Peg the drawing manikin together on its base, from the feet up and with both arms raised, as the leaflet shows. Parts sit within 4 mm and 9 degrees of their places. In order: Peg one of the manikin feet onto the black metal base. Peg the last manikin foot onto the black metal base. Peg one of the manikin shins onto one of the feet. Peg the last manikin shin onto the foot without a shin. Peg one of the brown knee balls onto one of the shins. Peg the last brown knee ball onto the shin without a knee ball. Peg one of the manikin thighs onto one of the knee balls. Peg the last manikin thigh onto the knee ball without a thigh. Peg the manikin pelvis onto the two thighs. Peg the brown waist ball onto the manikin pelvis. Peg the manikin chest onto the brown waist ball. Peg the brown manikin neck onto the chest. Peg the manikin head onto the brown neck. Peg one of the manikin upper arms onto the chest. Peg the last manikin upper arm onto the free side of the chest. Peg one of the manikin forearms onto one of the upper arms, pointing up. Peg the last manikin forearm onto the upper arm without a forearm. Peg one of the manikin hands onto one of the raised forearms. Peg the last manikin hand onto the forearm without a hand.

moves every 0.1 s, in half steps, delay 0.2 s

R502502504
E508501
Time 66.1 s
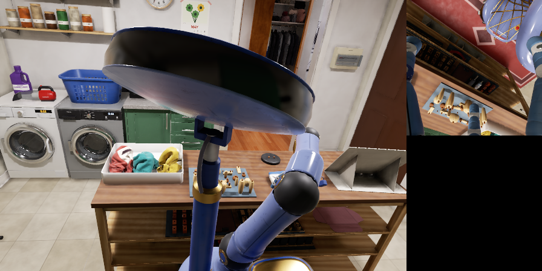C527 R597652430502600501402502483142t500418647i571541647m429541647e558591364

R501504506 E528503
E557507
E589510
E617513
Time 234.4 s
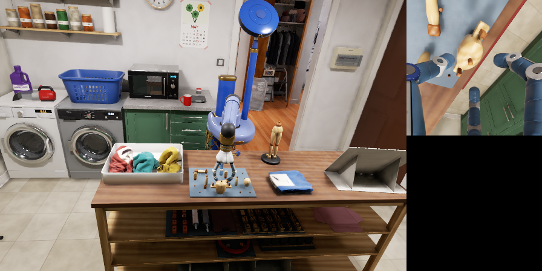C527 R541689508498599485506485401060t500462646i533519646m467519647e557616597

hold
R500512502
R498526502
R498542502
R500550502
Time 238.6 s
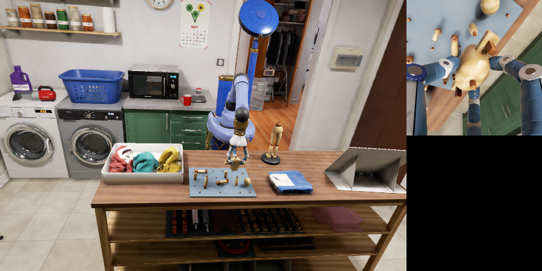C527 R561674529497599484505485401043t500469647i525514646m475514647e569585615

R566446564504502501500i495494498m506493497
R568448564
R569448566
R567448566
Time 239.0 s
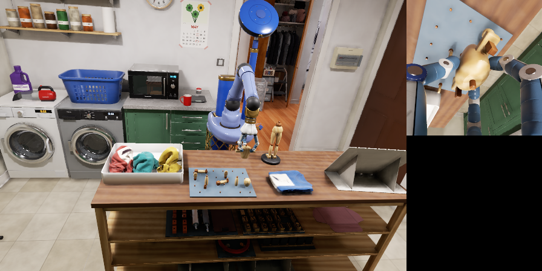C527 R576662543497599485504485401043t500469647i525514646m475514646e575574629

R566448564
R566446562
R568446562
R566444562
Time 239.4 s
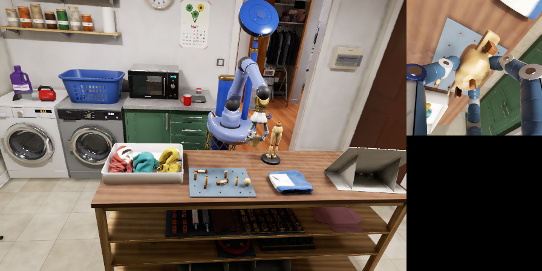C527 R591651558496599485504485401043t500469647i526514646m475514646e578567644

R564446564504502501500
R564448564
R568448564
R570450564
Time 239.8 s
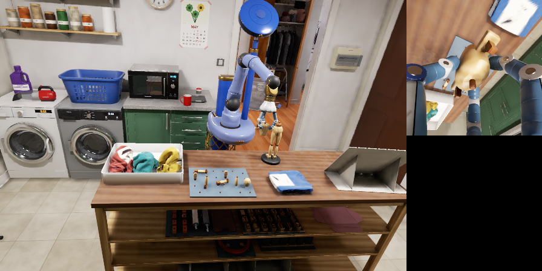C527 R605639572496599486503486401043t500469647i526514646m475514646e579563655

R569452566
R568452564i496493498m505493497
R562452559
R556460550
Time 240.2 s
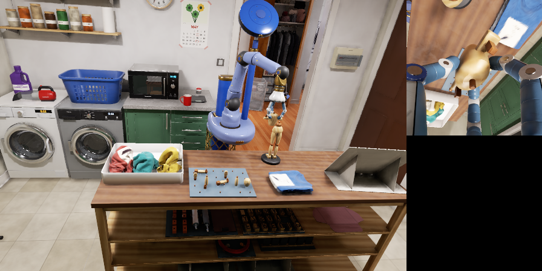C527 R620629586496599486503487401043t500469647i526514646m475514646e578561663

R548474543
R534498533
R519526521502502498500
R509538509
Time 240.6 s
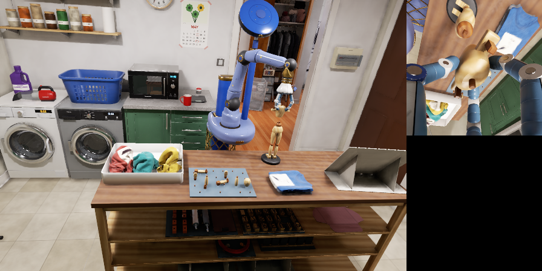C527 R633620598496599487503487401043t500469647i526513646m475513646e579561665

R504534503502500500500
R500520500
hold
R498500500m504494498
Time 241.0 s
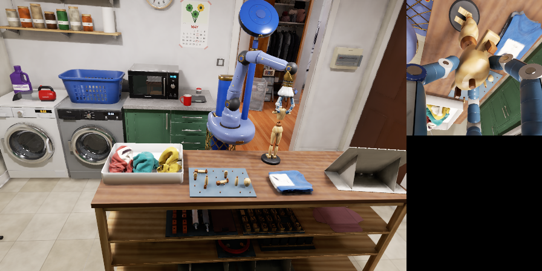C527 R636627601496599488502488401043t500469647i526513646m475513646e580561665

hold
hold
R498504500500498498500
R498508502502496498500
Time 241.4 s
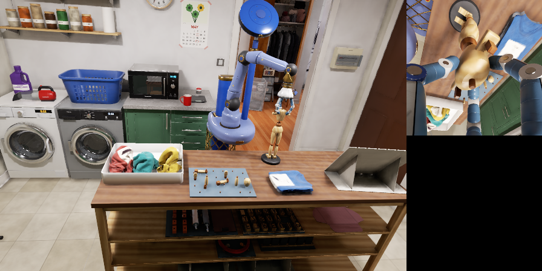C527 R636628601496599488502488401043t500469647i526513646m475513646e580561665

R500506502
R500508500
R500510500
R498510500
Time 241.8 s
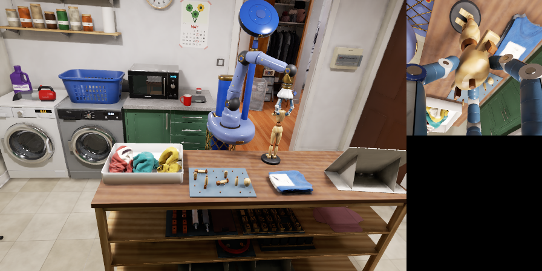C527 R635630601497599489504489401043t500469647i526513646m475513646e580561665

hold
hold
R500500502
hold
R500498500
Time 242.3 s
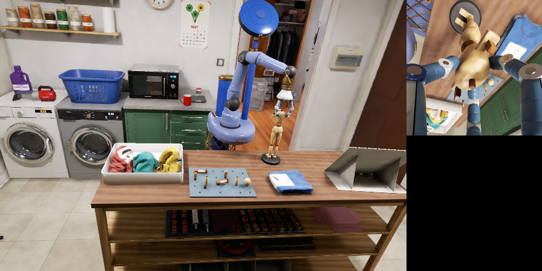C527 R635631601497599489504489401043t500469647i526513646m475513646e580561665

hold
R500500500
R502506500
R502508500t500506498i497496499m502497499
Rt500501500i499499500m500499500
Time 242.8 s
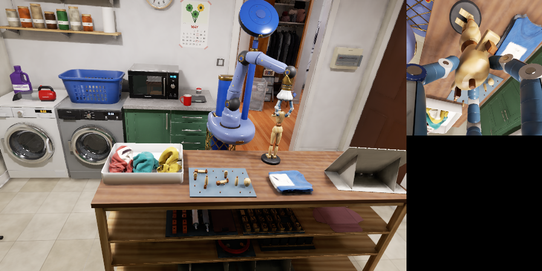C527 R635632601497599489504489401043t500469647i526513646m475513646e580561665

R500500500t500499500i501500500m499500500
Rt500499500i502501500m499501500
Rt500498500i502501500m498501500
Rt500498500i503501500m498501500
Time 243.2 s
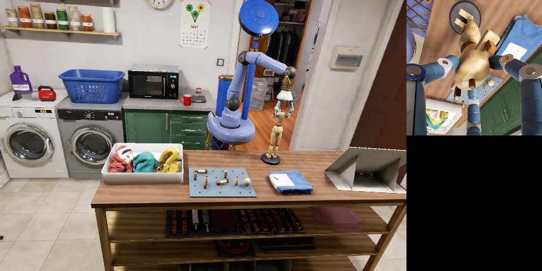C527 R636633601497599489504489401045t500467647i526514646m474514646e580561665

Rt500496500i504502500m496503500
Rt500497500i503503500m496503500
hold
Ri501502500m498502500
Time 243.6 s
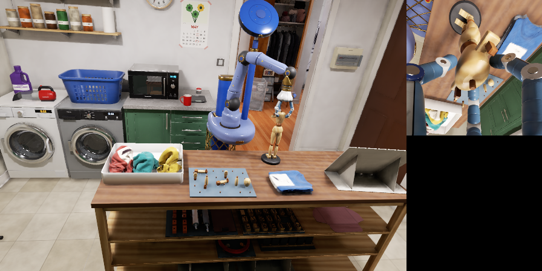C527 R636633601497599489504489401051t500465647i530515646m472515646e580561665

hold
hold
R498484500
R498466500
R498446498
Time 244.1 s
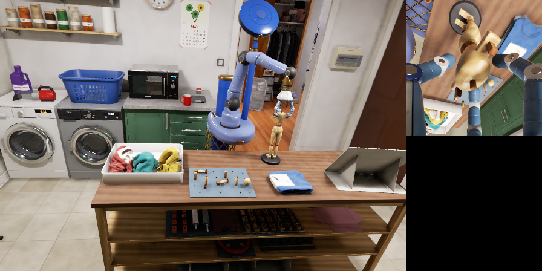C527 R636633601497599489504489401057t500463647i532518646m468518646e580561665

R495436491500502500500
R480446481500508500500
R465464473502514500500t500504499i498499500m502499500
R454494467502516500500t500509499i493496500m507496500
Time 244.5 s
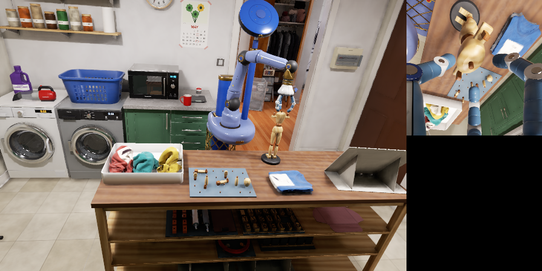C527 R635622600497599489503489401058t500463647i532518646m468518646e580561665

R445522462500516500500t500512500i490494500m510494500
R438540455500520500500t500511500i490494500m510494500
R432548450500522498500t500502499i497498499m503499499
R428548449498522498500t500505498i493496497m507496497
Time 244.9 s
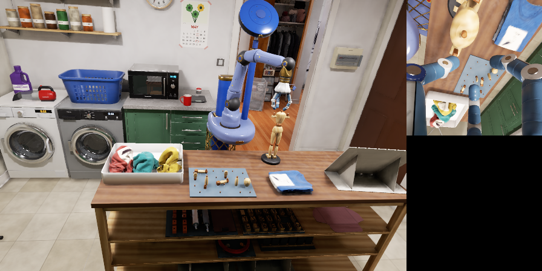C527 R625620593496599490492490401044t500471646i526515646m474515646e579561664

R426544451498522500500t500502500i498499500m502499500
R424546449500522500500t500503500i497498500m503498500
R425550445500522500500t500504499i495497499m505497499
R427550445498522500500t500500501i500500501m499500501
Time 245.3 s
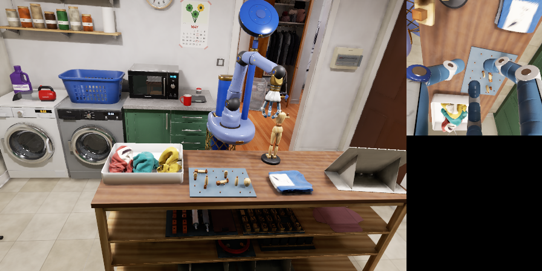C527 R610630582496600491475490404029t500477645i519511645m481511645e577561661

R428550449498522500500t500501500i499500500m501500500
R428550449498522500500t500503500i496498499m504498499
R429550447498522500500t500499501i502501501m499501501
R427550447498522500500t500498501
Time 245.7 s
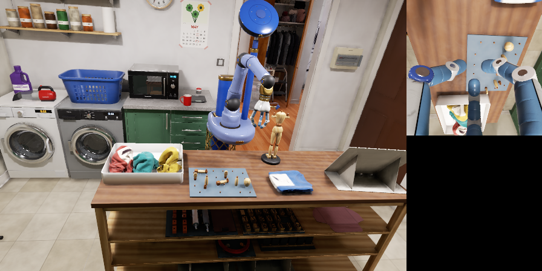C527 R593642570495600492459491409026t500479646i518510646m482510646e577563653

R425552447498522500500
R429550446498522500500
R427548443498524500500
R427548445498522502500m499500500
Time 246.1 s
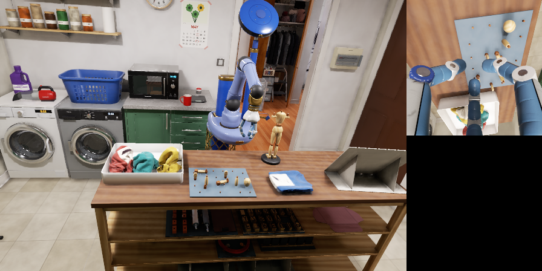C527 R577653559495600493444491418027t500478647i519511646m482511646e576568641

R427550447498522502500
R429550447498522500500
R431552448498522500500
R431554446498522500500
